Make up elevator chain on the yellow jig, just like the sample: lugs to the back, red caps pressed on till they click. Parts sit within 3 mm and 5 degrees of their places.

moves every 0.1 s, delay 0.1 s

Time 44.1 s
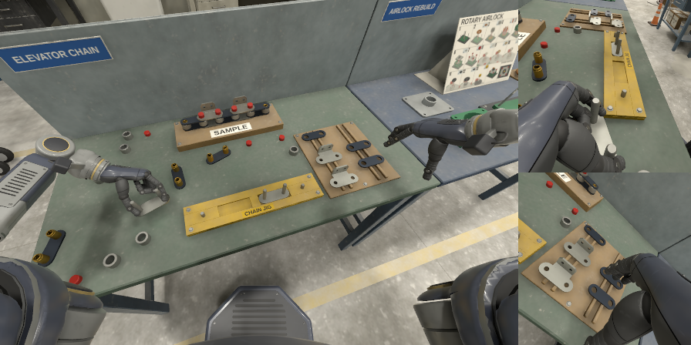C555 R593600330500600500457500590096t515488623i521606624m504606625r487607622l472604602e623590245 L430629313538574444417500444040t514492624i515418625m506455563r490457556l478458551e379585253 E500554

L552499502500508500500e509505527
L552499502500507500500e511505529
L553499503501507499500e513504532
L552500503501507499500e516504534
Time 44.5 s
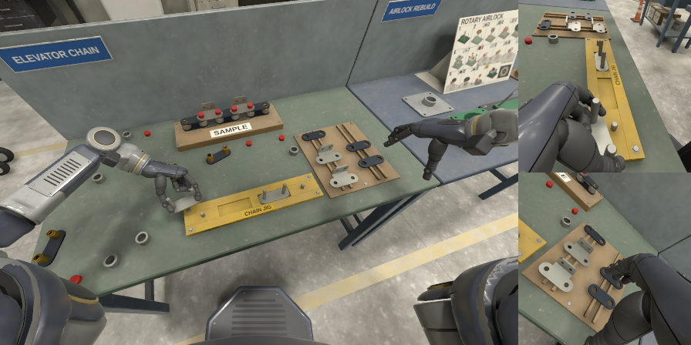C555 R593600330500600500457500590096t515488623i521606624m504606625r487607622l472604602e622590244 L456629315530574440410500456040t514492624i515418625m506455563r490457556l478458551e384587268 E500554

L550503502500507500500e520505535
L547505502500507500500e522505534
L539508502501506500500e521505528
L529511501501504499500e518506520
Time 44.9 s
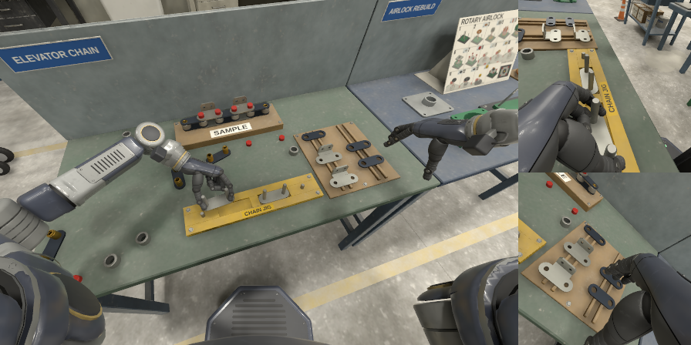C555 R593600330500600500457500590096t515488623i521606624m504606625r487607622l472604602e622590244 L475630316523574437406500465040t514492624i515418625m506455563r490457556l478458551e391589280 E500554

L517512500
L507510499501501500500
L501505499
Lt503479499
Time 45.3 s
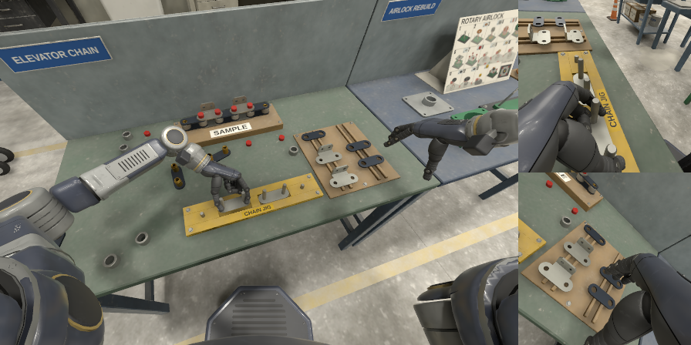C555 R593600330500600500457500590096t515488623i521606624m504606625r487607622l472604602e622590244 L483635316521574436405500469040t514492624i515418625m506455563r490457556l478458551e396591285 E500554

hold
hold
hold
hold
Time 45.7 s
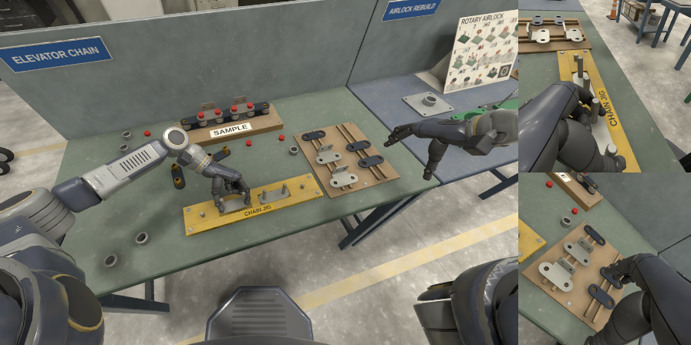C555 R593600330500600500457500590096t515488623i521606624m504606625r487607622l472604602e622590244 L484636316521575437405500469041t515492624i515418625m506455563r490457556l478458551e396591285 E500554

L499499500
L498499500
hold
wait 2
L500500498499500500500
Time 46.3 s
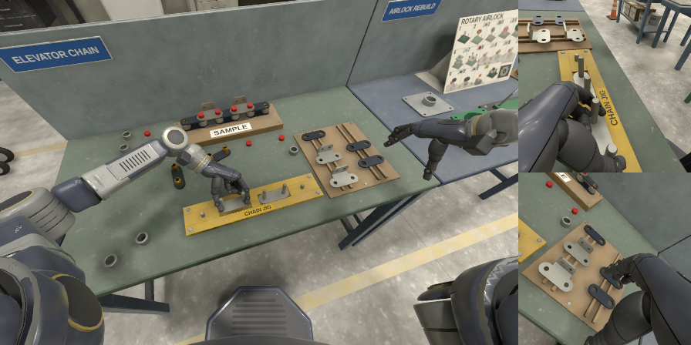C555 R593600330500600500457500590096t515488623i521606624m504606625r487607622l472604602e622590244 L483636317521575437405500469041t515492624i515418625m506455563r490457556l478458551e396591285 E500554

L500501497498501499500
L499504498
L499506499
L500506499
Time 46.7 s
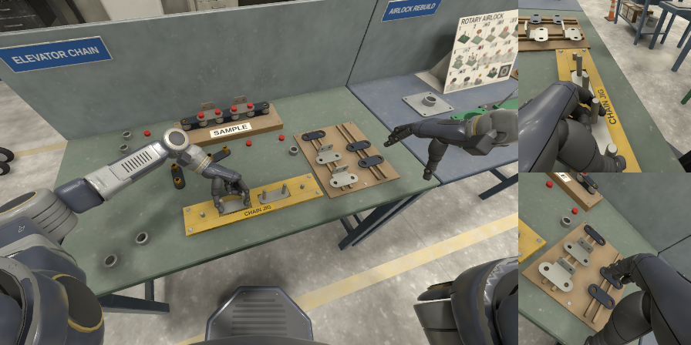C555 R593600330500600500457500590096t515488623i521606624m504606625r487607622l472604602e622590244 L483637316521573435405501470041t515492624i515418625m506455563r490457556l478458551e397592285 E500554

L500505499
L499503499
hold
hold
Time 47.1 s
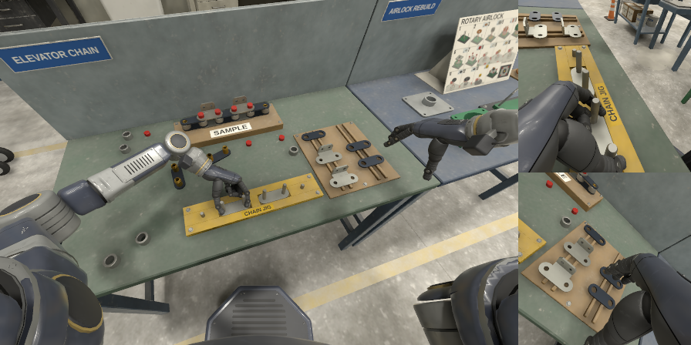C555 R593600330500600500457500590096t515488623i521606624m504606625r487607622l472604602e622590244 L483639316521573435405501470041t516492624i515418625m506455563r490457556l478458551e398593285 E500554

L499500499t500490500i500509500
Lt499500500i500501500
Lt500502500i500499500
Lt500502500i500498500
Lt500503500i500498500
Lt500507500i500491500m500501503r500501502l500501501
Lt500515499i501482499m500500506r501503503l500500503
Lm500500506r500501505l500501504
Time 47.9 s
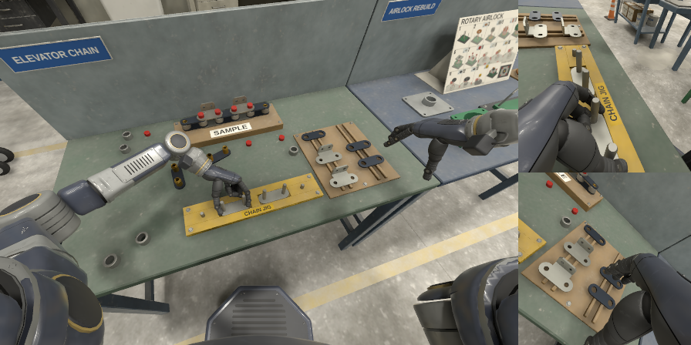C555 R593600330500600500457500590096t515488623i521606624m504606625r487607622l472604602e622590244 L483640316521573435405500470049t516498624i515412625m506456564r490457556l478458551e398593285 E500554

Lt499508499m500500506r500501503l501503504
Li500498500m500501505r500499505l501502505
Lm500501504r500501505
hold
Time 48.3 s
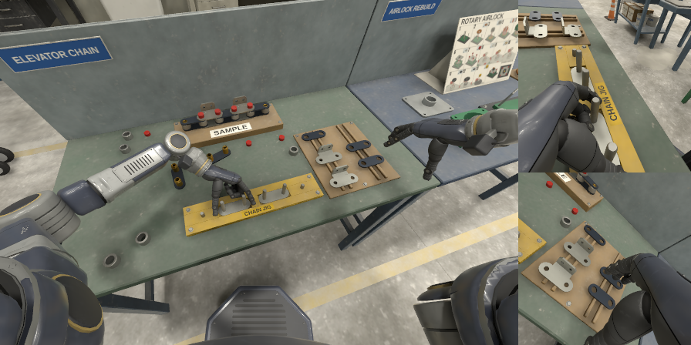C555 R593600330500600500457500590096t515488623i521606624m504606625r487607622l472604602e622590244 L483640316521573435405501470069t515510623i516396624m506456571r490459561l479461556e398594285 E500554

Lr500500502l500500502
Lm500500501r500500501
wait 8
L500497499
L500492499
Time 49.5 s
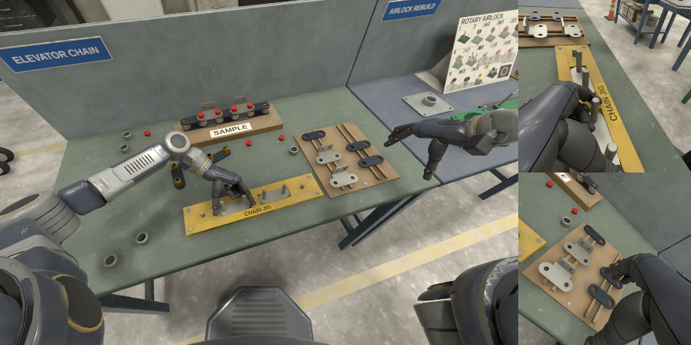C555 R593600330500600500457500590096t515488623i521606624m504606625r487607622l472604602e622590244 L483639316521573435405501470069t515510623i515396624m506457574r490460566l478461560e398594285 E500554

L499484499
L499476499e496488504
L499472499e495485505
L500470499e496486505
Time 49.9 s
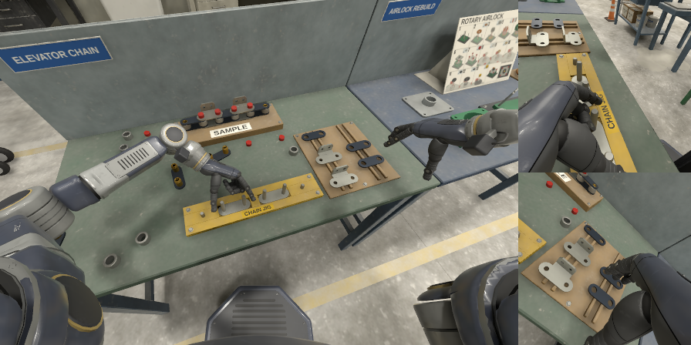C555 R593600330500600500457500590096t515488623i521606624m504606625r487607622l472604602e622590244 L483631316521573435405500470069t515510623i515396624m506457574r490460566l478461560e396591286 E500554

L500474499e497489504
L499481499
L499489499
hold
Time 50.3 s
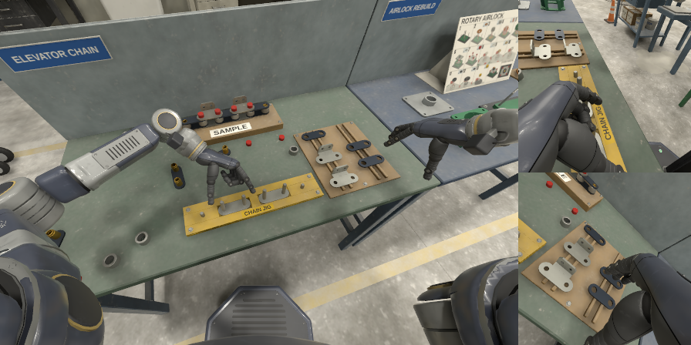C555 R593600330500600500457500590096t515488623i521606624m504606625r487607622l472604602e622589244 L483621316521573435405501470069t515510623i515396624m506457574r490460566l478461560e394585287 E500554

hold
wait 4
Li501500500m500500505
Li504499500m499497523
Lt501501500i507498500m498475543
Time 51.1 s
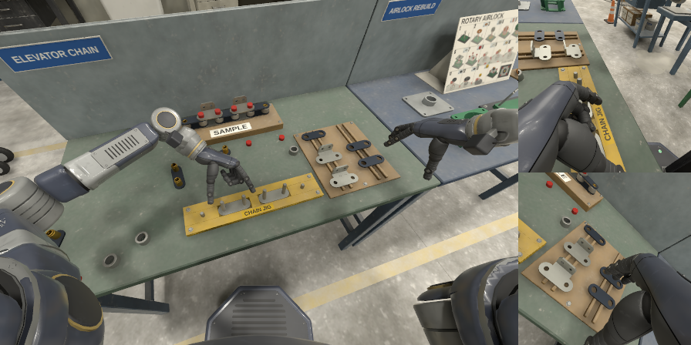C555 R593600330500600500457500590096t515488623i521606624m504606625r487607622l472604602e622589244 L483621316521573435405501470069t515510623i516396624m506457575r490460566l478461560e394585287 E500554

Lt501502500i507498500m499442544
Lm501441527
Lt500501500m502465507
Lm501485499
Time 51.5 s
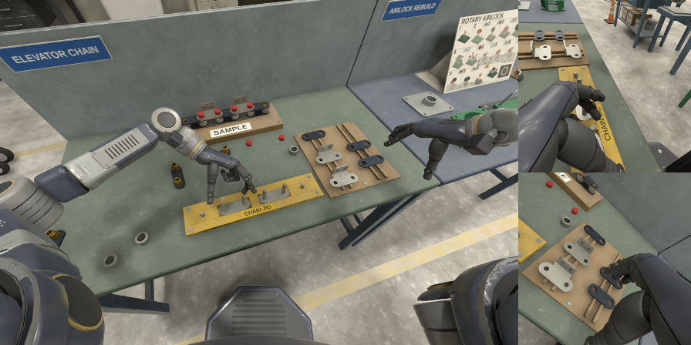C555 R593600330500600500457500590096t515488623i521606624m504606625r487607622l472604602e622589244 L483621316521573435405501470096t515512623i523394624m505408626r490460566l478461560e394585287 E500554

hold
L499499500t500498501i500502501m500499500
L498496503501499501500
L496493508504498501500
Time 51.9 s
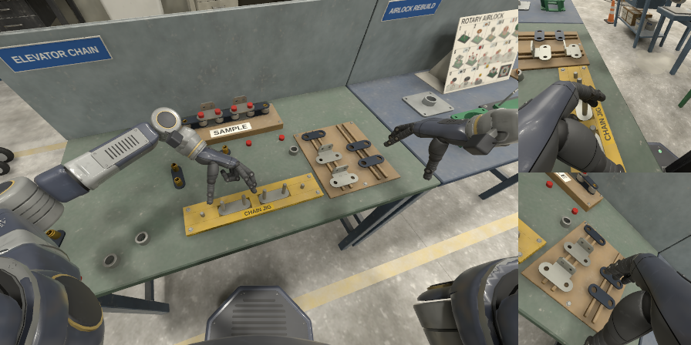C555 R593600330500600500457500590096t515488623i521606624m504606625r487607622l472604602e622589244 L483621317521573435405500470096t515512623i524395625m506395625r490460566l478461560e394584287 E500554

L493493516507497502500
L490494523509496503500
L488495529512495505500e498485504
L486496534514493506500e497483504
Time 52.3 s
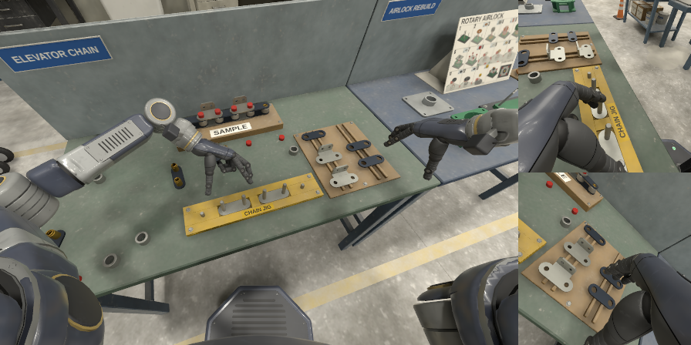C555 R593600330500600500457500590096t515488623i521606624m504606625r487607622l472604602e622589244 L480619324521579443406500466096t515510624i524396625m506396626r490460566l478461560e394582288 E500554

L486497536514493506500e498485504
L486498536514493506500e500489504
L486498536514493507500e501490504
L486499535514493507500e501488505
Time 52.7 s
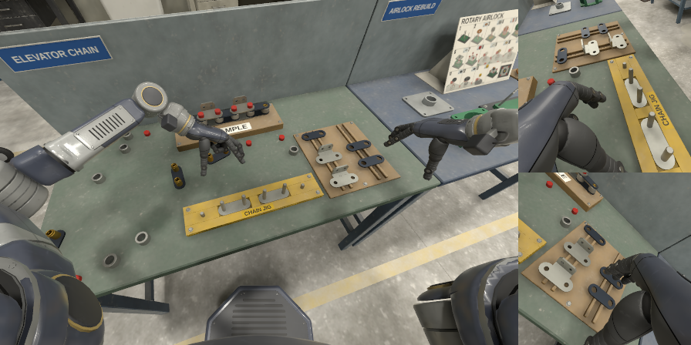C555 R593600330500600500457500590096t515488623i521606624m504606625r487607622l472604602e622589244 L474618340518591463410500456096t515510624i524396625m506396626r490460566l478461560e393576289 E500554

L486501536514493507500e502488506
L486503536514493508500
L486507535513493508500
L488511531512494507500
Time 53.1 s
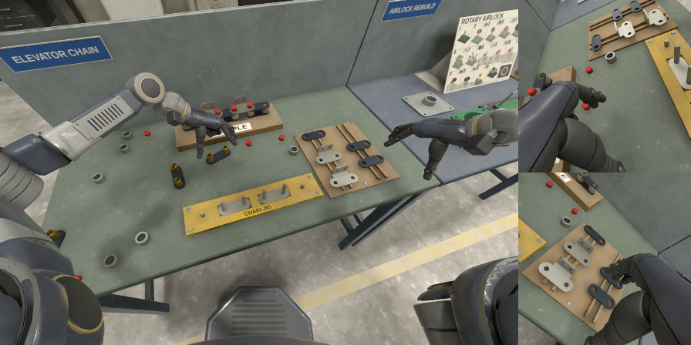C555 R593600330500600500457500590096t515488623i521606624m504606625r487607622l472604602e622589244 L468619358510598484415500447096t515510624i524396625m506396626r490460566l478461560e394571292 E500554

L491515525510495506500
L493517517507497505500e506502506
L496516508504498503500e504502504
L498512503
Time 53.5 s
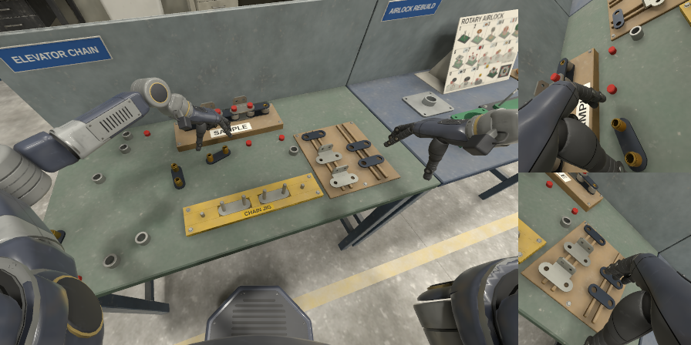C555 R593600330500600500457500590096t515488623i521606624m504606625r487607622l472604602e622590244 L464625370501600498419500441096t515510624i524396625m506396626r490460566l478461560e396571294 E500554

L499507500
hold
hold
L500500498
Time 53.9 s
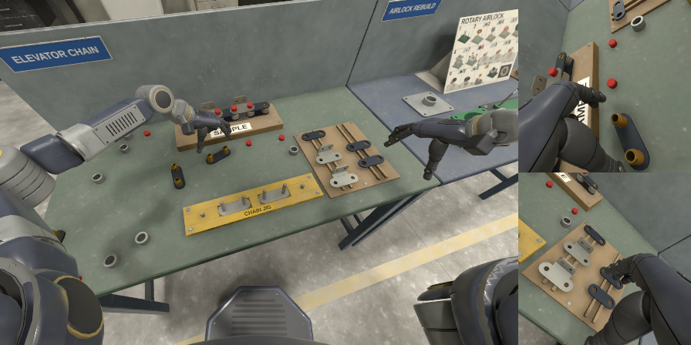C555 R593600330500600500457500590096t515488623i521606624m504606625r487607622l472604602e622589244 L463629371500600500420500440096t515510624i524396625m506396626r490460566l478461560e396573294 E500554

L500506498
L500513498
L500520499
L500524499
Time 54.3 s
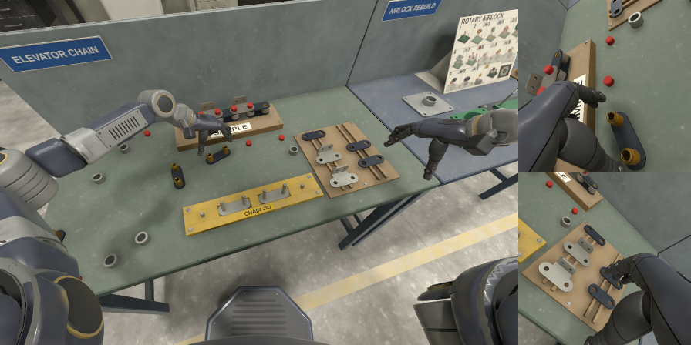C555 R593600330500600500457500590096t515488623i521606624m504606625r487607622l472604602e622590244 L463634371500600500420500440096t515510624i524396625m506396626r490460566l478461560e397576294 E500554

L500521498
L500513498e503505501
L500506499
hold
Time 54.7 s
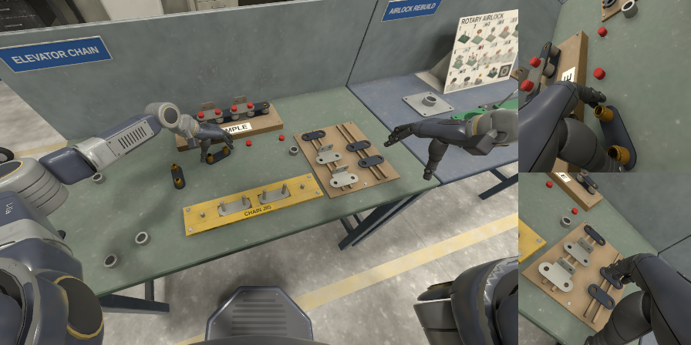C555 R593600330500600500457500590096t515488623i521606624m504606625r487607622l472604602e622590244 L463641370500600500420500440096t515510624i524396625m506396626r490460566l478461560e398579293 E500554

hold
L499499499
Lt500494501i500504501m500503500
Lt500487501i500512501m500511500
Li500511500m500511500
Lt500497501i500499500m501500500
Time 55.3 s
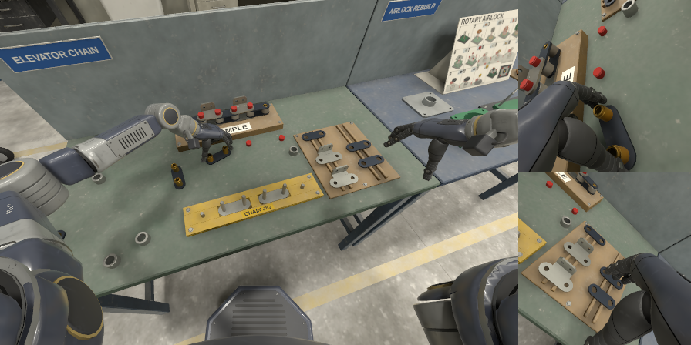C555 R593600330500600500457500590096t515488623i521606624m504606625r487607622l472604602e622590244 L463641370500600500420500440086t515504624i524404626m506403626r490460566l478461560e398579293 E500554

Lt500486502i499503501m500503500r500500498l501500498
Lt500471501i499513503m500513500r500500497l501500497
L500498499t502458498i499520502m500519499r500500497
L500493499t502462497m500519499r500500497l501500497
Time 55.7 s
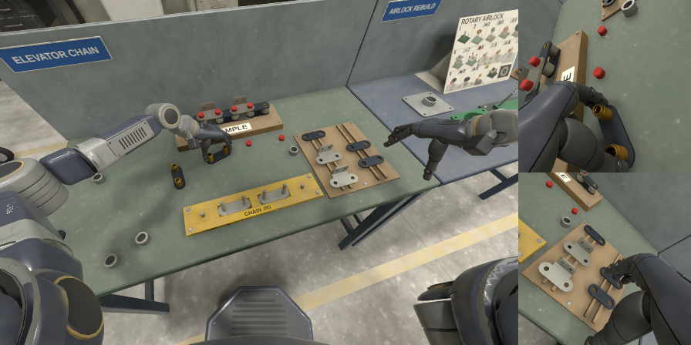C555 R593600330500600500457500590096t515488623i521606624m504606625r487607622l472604602e622590244 L463641370500600500420500440078t515497626i524405627m506404626r490460564l479461558e398579293 E500554

L501486499t502462495i497520500m501521498r500500497
L503475497501501500500l501500498
L507467494r500500497l500500498e497482503
L514467490500502500500l500500498e499480505
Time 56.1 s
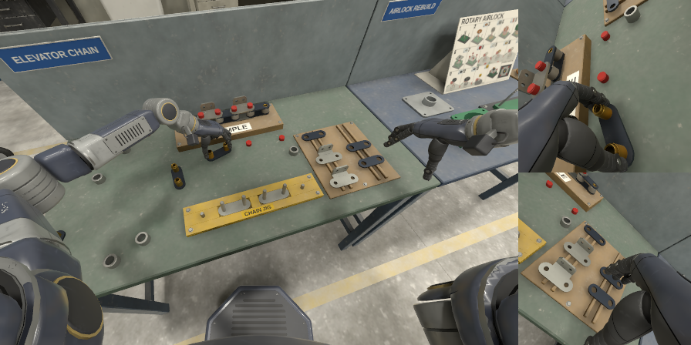C555 R593600330500600500457500590096t515488623i521606624m504606625r487607622l472604602e622590244 L465634370500600500419500441073t515494627i526407627m504405626r490460561l479461555e396574293 E500554

L521470486500503500500e502481507
L530475481500505500500r500499498l500499498
L537481478500506500500
L543488475500506500500
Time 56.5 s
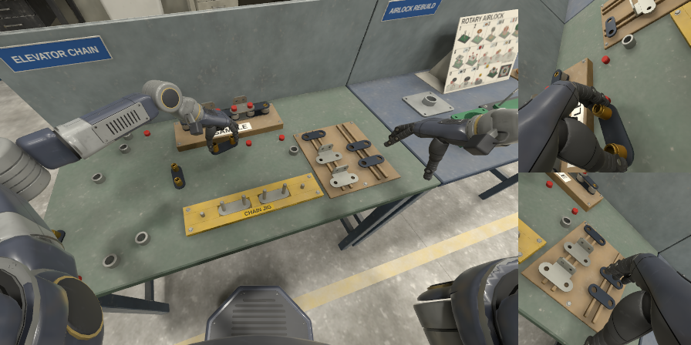C555 R593600330500600500457500590096t515488623i521606624m504606625r487607622l472604602e622589244 L473623365500600501417500445073t515494627i526407627m504405626r490460558l479461553e397568295 E500554

L545493473499506500500i496519500r499499499l500499499e515491514
L545496472500507499500e518493515
L545498472500507499500e520497515
L545500471500507500500i495519501m503520498r500499499l500499499e522496516
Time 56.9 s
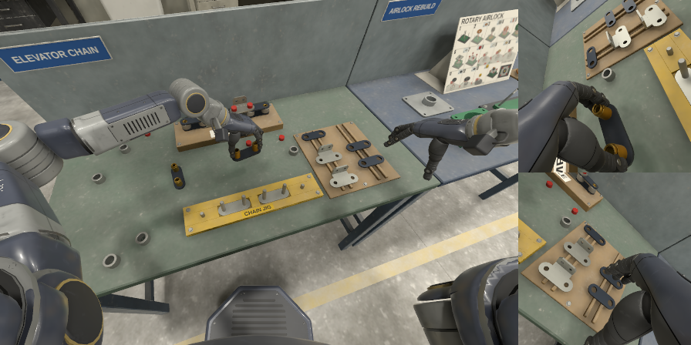C555 R593600330500600500457500590096t515488623i521606624m504606625r487607622l472604602e622590244 L493620354500600500412500453073t515494627i525407627m504405626r490458557l478459551e403565301 E500554

L545500472500507500500e526495517
L544499473500506499500
L543501473500506499500
L537503476500505500500
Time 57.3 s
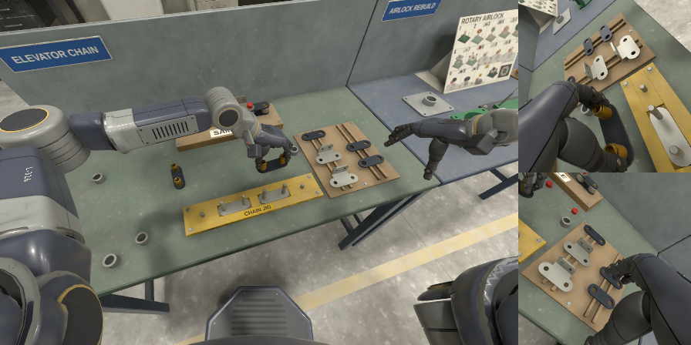C555 R593600330500600500457500590096t515488623i521606624m504606625r487607622l472604602e622590244 L515620340500600500407500463073t515494627i525406627m504405626r490458556l478458551e417564310 E500554

L530504481500504500500e525500510
L519506487500503499500e517501506
L510506492500502499500
L503503496
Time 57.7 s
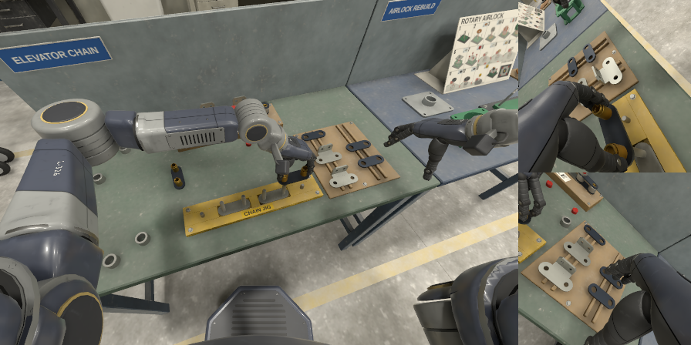C555 R593600330500600500457500590096t515488623i521606624m504606625r487607622l472604602e622590244 L526622334500600500405500469073t515494627i525406627m504405626r490458556l478458551e424564313 E500554

L500500498
hold
hold
L499499499501500500500i494520500m504520498r500499500
L499498498
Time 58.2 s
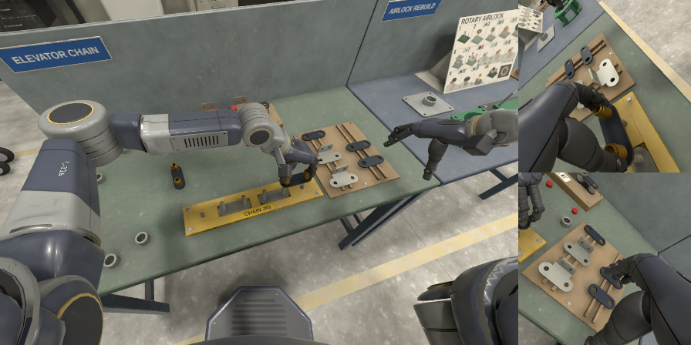C555 R593600330500600500457500590096t515488623i521606624m504606625r487607622l472604602e622590244 L528623333500600500405500469073t515494627i525406627m504405626r490458556l478458551e425564313 E500554

L498498497502499500500
L497498497502499501500
L497499497
L498499496501500500500
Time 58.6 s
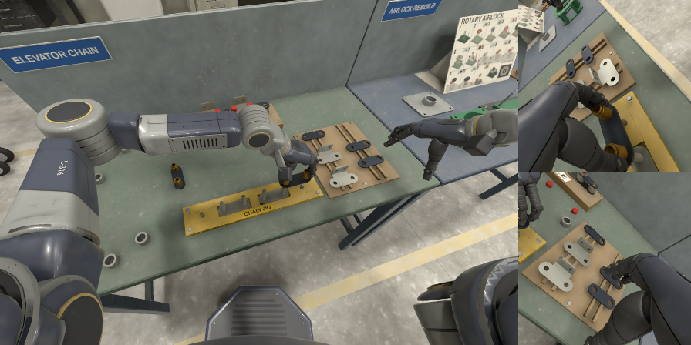C555 R593600330500600500457500590096t515488623i521606624m504606625r487607622l472604602e622590244 L527623332499600502405500468074t515495626i525407627m505405626r490457556l478458551e425564313 E500554

L499500497502499500500
L499502498
L499504499
L499505499
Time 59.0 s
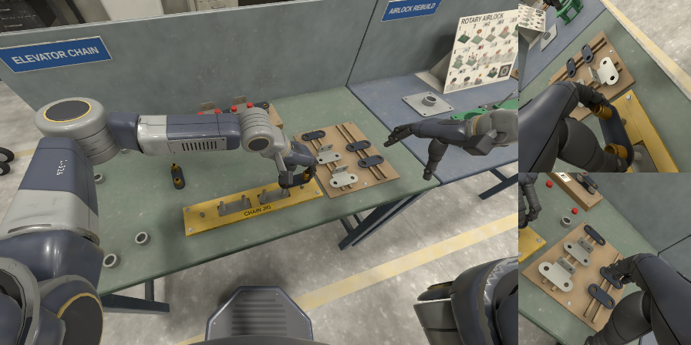C555 R593600330500600500457500590096t515488623i521606624m504606625r487607622l472604602e622590244 L527624332499600504405500468074t515495626i525407627m505405626r490457556l478458551e425563313 E500554

L499505499
L499504499
L499504499
L499504499
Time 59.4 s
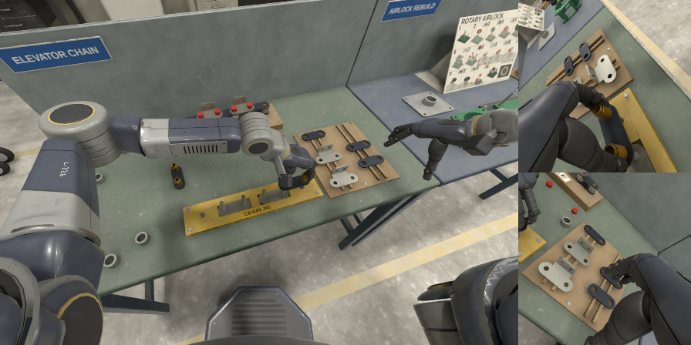C555 R593600330500600500457500590096t515488623i521606624m504606625r487607622l472604602e622590244 L527627332499600503405500468074t515495626i525407627m505405626r490457556l478458551e425565313 E500554

L499505499
L499505499
L499504499
L499504499
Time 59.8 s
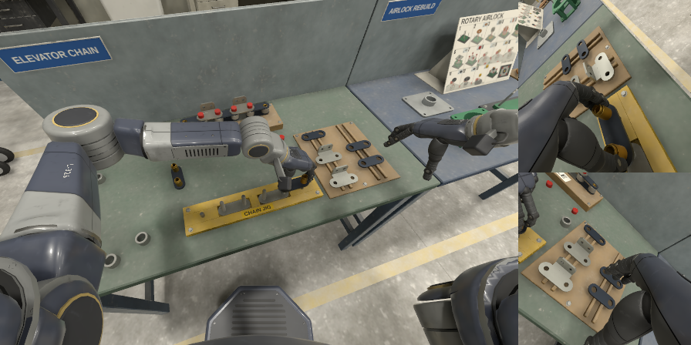C555 R593600330500600500457500590096t515488623i521606624m504606625r487607622l472604602e622590244 L527629332499600503405500468074t515495626i525407627m505405626r490457556l478458551e425567313 E500554

L499504498
L499504498
L499505499i494520500m505520498e503499501
L499505499e503499501
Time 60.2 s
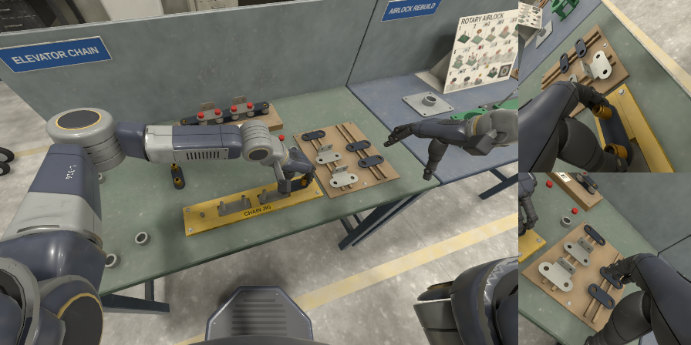C555 R593600330500600500457500590096t515488623i521606624m504606625r487607622l472604602e622590244 L527631332499600504405500468074t515495626i525407627m505405626r490457556l478458551e425568313 E500554

L499504499e501502500
L499504498
L498504499
L498505499
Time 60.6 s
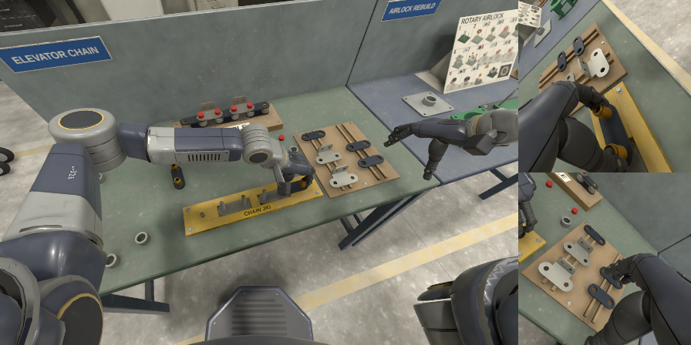C555 R593600330500600500457500590096t515488623i521606624m504606625r487607622l472604602e622590244 L527634332499600504405500468074t515495626i525407627m506405626r490457556l478458551e426569313 E500554

L498505499
L499505498
L499504498
hold
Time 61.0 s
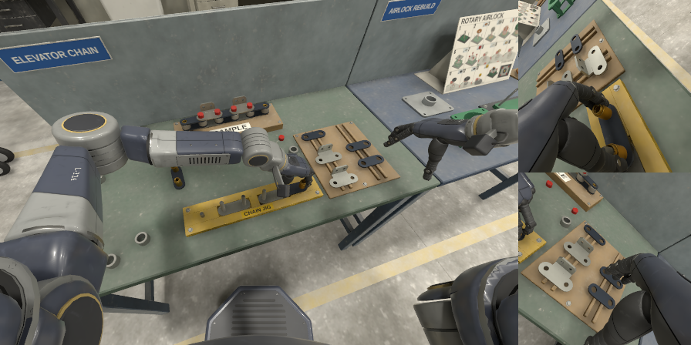C555 R593600330500600500457500590096t515488623i521606624m504606625r487607622l472604602e622590244 L527636332499600504405500468074t515495626i525407627m506405626r490457556l478458551e426570313 E500554

L498499499
hold
hold
Lt501481500i497510501m501510500
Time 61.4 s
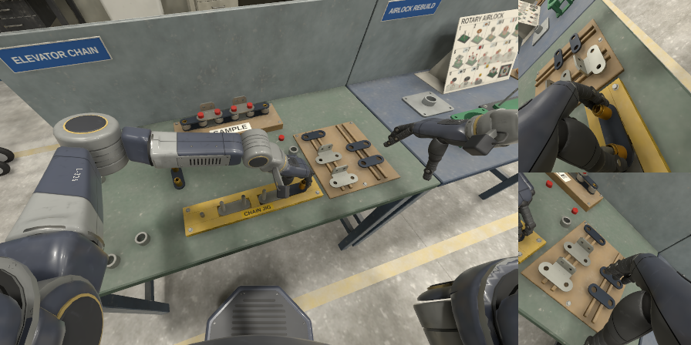C555 R593600330500600500457500590096t515488623i521606624m504606625r487607622l472604602e622590244 L527637332499600504405500468074t515495626i525407627m506405626r490457556l478458551e426570312 E500554

Lt500501500i500501500m500501500
Lt500502500i500499500m500499500
L499499499t500503500i500498500m501498500
Lt500503500i499497500m501497500
